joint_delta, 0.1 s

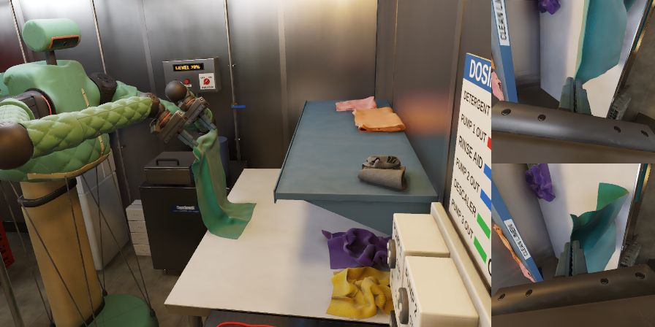R joints 93 50 -92 133 -131 75 -14, 700 -109 1236, 67 16 -72, -70 -16 -69, 2. L joints 54 37 -49 135 34 -106 -29, 681 113 1235, 69 -4 -72, -72 4 -69, 2. Torso joints 831. Base. Camera 1308 -1341 1646, -30 89 -34, 95 30 -8

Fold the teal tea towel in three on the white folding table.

R504501500501504500499498 L503499501500502497500501 T476 B500500500
